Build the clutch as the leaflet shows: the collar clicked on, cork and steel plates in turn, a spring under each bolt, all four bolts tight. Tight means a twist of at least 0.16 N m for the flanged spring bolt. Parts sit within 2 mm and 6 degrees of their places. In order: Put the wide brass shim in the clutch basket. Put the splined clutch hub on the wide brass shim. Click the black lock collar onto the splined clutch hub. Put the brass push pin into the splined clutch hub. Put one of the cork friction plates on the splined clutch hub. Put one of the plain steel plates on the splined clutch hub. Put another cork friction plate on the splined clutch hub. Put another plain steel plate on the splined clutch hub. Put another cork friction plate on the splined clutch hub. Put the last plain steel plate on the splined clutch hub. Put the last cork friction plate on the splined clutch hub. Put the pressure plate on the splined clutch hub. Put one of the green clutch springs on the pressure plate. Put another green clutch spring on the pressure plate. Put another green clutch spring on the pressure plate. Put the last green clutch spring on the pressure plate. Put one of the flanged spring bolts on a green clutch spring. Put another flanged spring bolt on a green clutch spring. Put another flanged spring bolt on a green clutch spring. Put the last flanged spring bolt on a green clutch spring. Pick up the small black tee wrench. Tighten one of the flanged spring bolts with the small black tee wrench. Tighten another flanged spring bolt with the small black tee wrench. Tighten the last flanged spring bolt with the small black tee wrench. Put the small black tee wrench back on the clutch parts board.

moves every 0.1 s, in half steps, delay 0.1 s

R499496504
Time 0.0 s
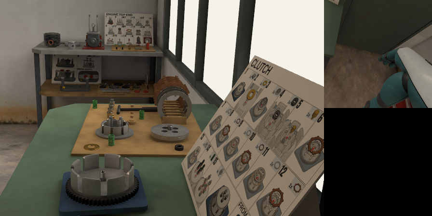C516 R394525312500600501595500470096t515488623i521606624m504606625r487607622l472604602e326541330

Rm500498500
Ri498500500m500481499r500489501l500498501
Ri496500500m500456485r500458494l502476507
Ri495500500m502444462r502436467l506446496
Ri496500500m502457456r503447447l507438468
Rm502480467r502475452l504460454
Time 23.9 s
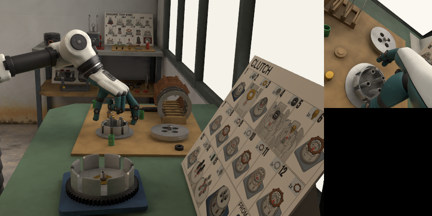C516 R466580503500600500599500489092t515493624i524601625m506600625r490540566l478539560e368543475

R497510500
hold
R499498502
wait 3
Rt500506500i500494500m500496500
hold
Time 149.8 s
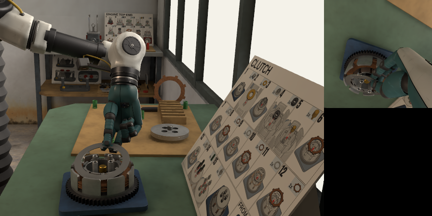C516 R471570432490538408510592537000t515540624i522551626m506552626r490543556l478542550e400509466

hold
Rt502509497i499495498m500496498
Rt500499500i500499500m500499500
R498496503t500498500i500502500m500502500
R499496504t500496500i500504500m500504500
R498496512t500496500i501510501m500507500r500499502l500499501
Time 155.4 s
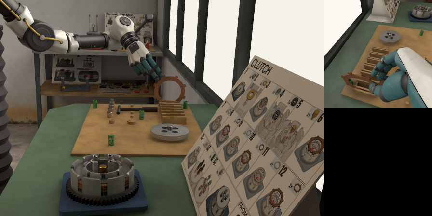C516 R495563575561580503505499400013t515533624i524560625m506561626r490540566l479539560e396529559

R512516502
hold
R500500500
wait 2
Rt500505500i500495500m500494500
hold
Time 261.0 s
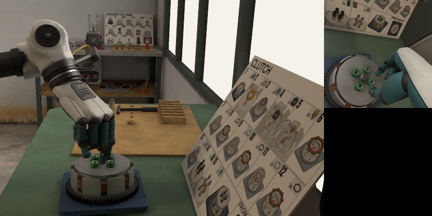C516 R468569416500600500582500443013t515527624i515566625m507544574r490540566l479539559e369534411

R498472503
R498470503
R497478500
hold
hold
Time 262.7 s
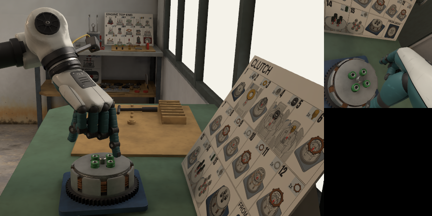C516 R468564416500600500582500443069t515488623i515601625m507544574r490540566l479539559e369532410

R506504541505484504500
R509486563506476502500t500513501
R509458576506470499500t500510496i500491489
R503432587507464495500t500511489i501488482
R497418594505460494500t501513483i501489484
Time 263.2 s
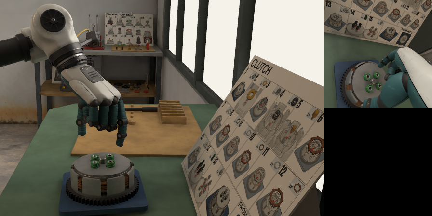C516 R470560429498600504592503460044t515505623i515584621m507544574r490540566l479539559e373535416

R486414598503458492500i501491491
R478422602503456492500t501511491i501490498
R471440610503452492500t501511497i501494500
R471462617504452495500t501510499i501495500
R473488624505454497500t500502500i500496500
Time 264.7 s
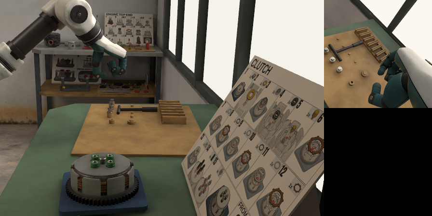C516 R461556520495598517582494556009t517530605i518563607m506543573r490540565l478539559e377548480

R493528627495472496500
R489528627494470495500
R487530625492470494500
R481536623489468491500
R478542618487468490500
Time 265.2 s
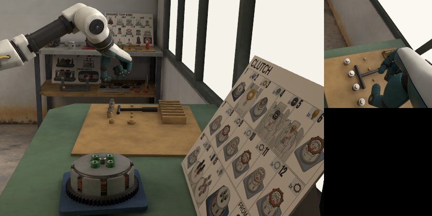C516 R459565553494599510564496577012t517528606i517566608m506543574r490540566l478539560e376537503

R477548597487470490500
R480552571489476491500
R487550536
R494540513498496496500
R498522499
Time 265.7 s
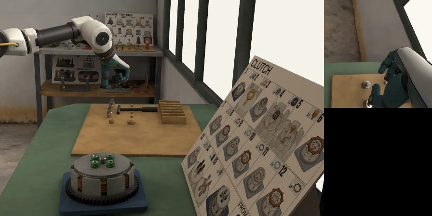C516 R455578571499600500547500588012t517528606i517566608m506543574r490540566l478539560e376529511

R498506499
hold
hold
hold
R500510497
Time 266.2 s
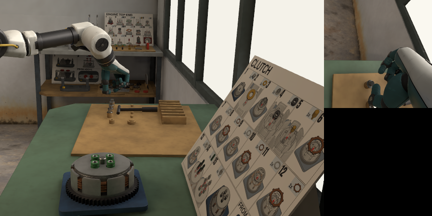C516 R455580571500600500547500588012t517528606i517566608m506543574r490540566l478539560e376530511

R499524494
R499528494
R498524496
R498520499500500500500
R497516500
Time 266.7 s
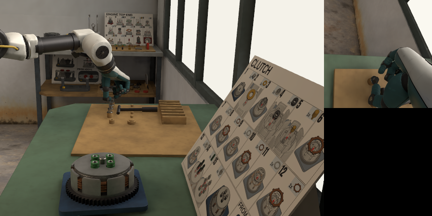C516 R456587570500600500547500588012t517528606i517566608m506543574r490540566l478539560e377530510

R497508500
hold
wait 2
Rt501505500i501495500
hold
Ri501495500
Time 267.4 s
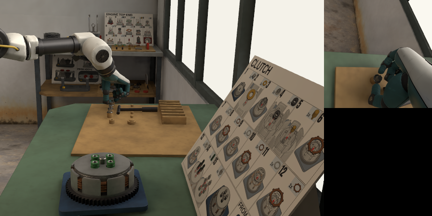C516 R456588570500600500547500588009t517530606i518564608m506543574r490540566l478539560e377529510

Rt500502500i501494500
Rt500497500i500499500
Rt500499499i500497498m500500499l501500499
Rt500502498i500497497m500500497r500500497l501500497
Rt500502499
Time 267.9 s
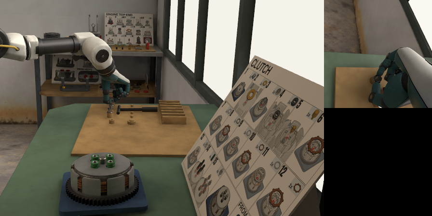C516 R456588570500600500547500588006t518530606i518560608m506543574r490540566l479539559e377529510

Rt500503499i501496499m500500497r500500497
Rm500500497r500500497l500500498
Rt500503499m500500497l500500498
Rm500500497
R497494500i500495498r500501498l500501498
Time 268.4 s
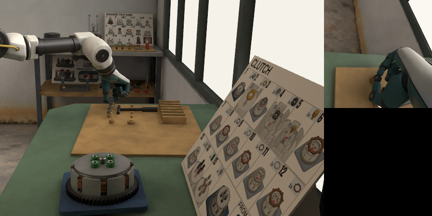C516 R456588570500600500547500588005t518532606i519560608m506544569r490540561l479539555e377529510

R497486500
R497476500
R497470500
R496468499
R498464496
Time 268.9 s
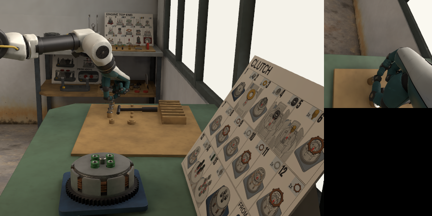C516 R456584570500600500547500588004t518532606i518560608m506544567r490541559l479540554e377530510

R503462480500500503500
R512464453502502504500
R518468422502502504500
R521470397503502505500
R521472381502500507500
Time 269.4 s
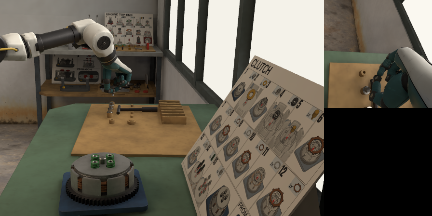C516 R459576558498600501548500588004t518532606i518560608m506544567r490541559l479540554e378536502

R518476374
R516478374
R514478370502500501500
R514476370
R511476371
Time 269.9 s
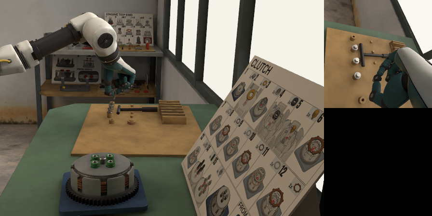C516 R463570526495600503548500588004t518532606i518560608m506544567r490541559l479540554e383543479

R510476372
R510478372500500500500
R510478372500502500500
R507478373
R505478371500504500500
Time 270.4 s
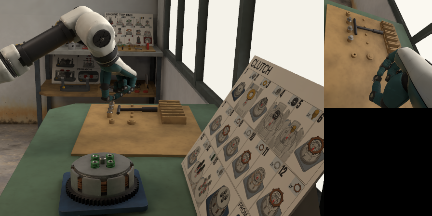C516 R466565492496600503549499587004t518532606i518560608m506544567r490541559l479540554e385542450

R504482370
R501486370499504502500
R500488372499504502500
R498492371498504499500t500504498i501494497m500501498r499501499l500501499
R496494369498504499500
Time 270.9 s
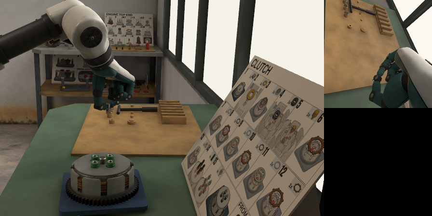C516 R467562459495600503552500586004t518532606i518560608m506544567r490541559l479540554e382531422

R496498374497506498500i501493497m500500497r500501498l500501498
R497500378498508496500m500501497r500501498
R497506395497506495500
R496514418497504495500
R495522445
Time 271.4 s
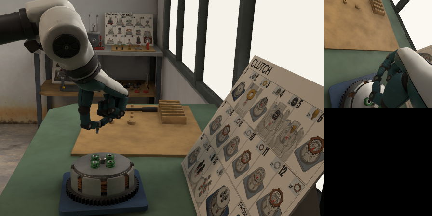C516 R467564428498600501556500583005t518532607i518560608m506545563r490543557l478542552e376519407

R497528475498502499500
R497524495
R496512502
hold
hold
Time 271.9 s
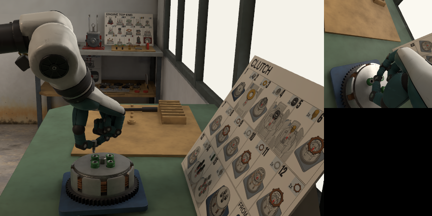C516 R467570423499600500557500582005t518532607i518560608m506545563r490543557l478542552e376520407

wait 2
R499498502501500498500
R500500503502500497500
R500502503502500497500
R498504503
R498504503
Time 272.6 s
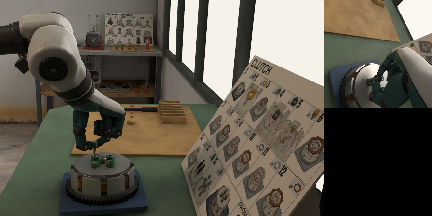C516 R467570423501600501557498582005t518532607i518560608m506545563r490543557l478542552e376521407

R496504502
R497502500
R497504500
R496504502
R496504502
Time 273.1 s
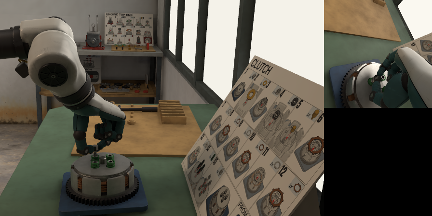C516 R467572423501600502557498582005t518532607i518560608m506545563r490543557l478542552e376522408

hold
R499498502
hold
hold
hold
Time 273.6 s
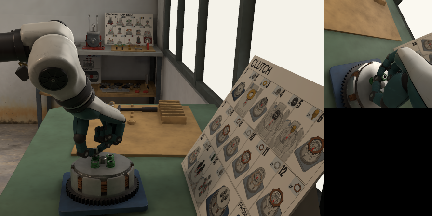C516 R467573423501600501557498582005t518532607i518559608m506545563r490543557l478542552e376522408

Rt500502499i501497498r500500499
R496494502t499500500i500499500r500500499
Rt500498500i500502500r500500501
Rt500495501i499505500r500500501
Rt500493500i499508500m500499503r500499502l500499501
R497494500t499496499i499506499m500499506r500499504l500498504
R497486500t500499499l500499504
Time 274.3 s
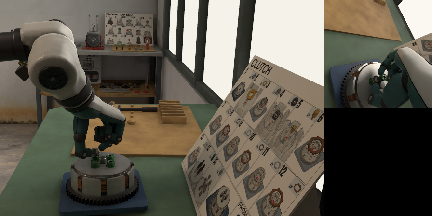C516 R467573423501600501557498582014t518526607i517566608m506544565r490542559l478541553e376522408

R496476502t500501499m500500506r500499503l500499503
R497468508t500501500m500500505r500500502
R496466518m500499505r500500502l500500502
R496468543500498503500r500500502
R495474570501496506500r500500502l501500502
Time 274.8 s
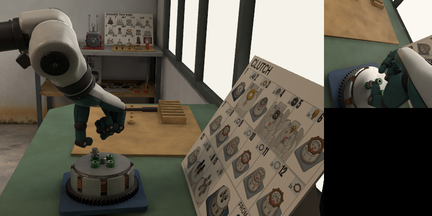C516 R467567427500600501556499583013t518527606i517567608m506543574r490541563l478540557e376520407

R496482602501494506500r500500502
R497486620502494504500r500500502l501500501
R496490630500494503500l500500501
R495492634i500499500r500499501
R494496636500496500500r500499501l500499501
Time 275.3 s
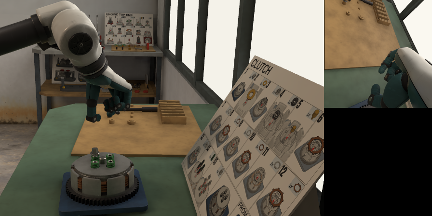C516 R467564457497600502552500585013t518527606i517567608m506543574r490541565l478540559e381532423

R493500635501496498500
R489504632501496498500
R487506632498496499500
R487508632498496499500
R487508632
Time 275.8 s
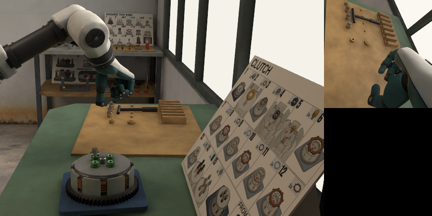C516 R465566491497600502549500587013t518527606i517566608m506543574r490540566l478539559e384543451

R484510633501498498500
R482512632
R481512630
R482510629500500500500
R481510630
